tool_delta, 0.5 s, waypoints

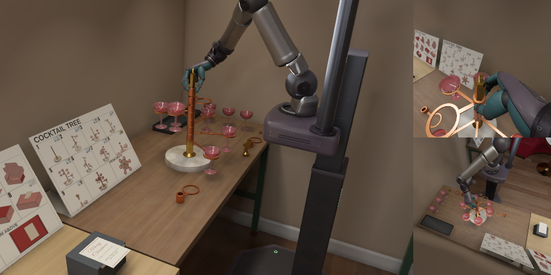R -37 433 1475, -10 85 -52, -98 0 18, 23, tips 15 26 124, 25 63 126, 6 64 124, -10 43 55, -22 42 51. Base. Camera 775, 2 41 91, 100 -6 0

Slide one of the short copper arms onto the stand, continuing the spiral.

R497500505500500500485t507531488i496477491m500490496r500500500l500500500 B500500500
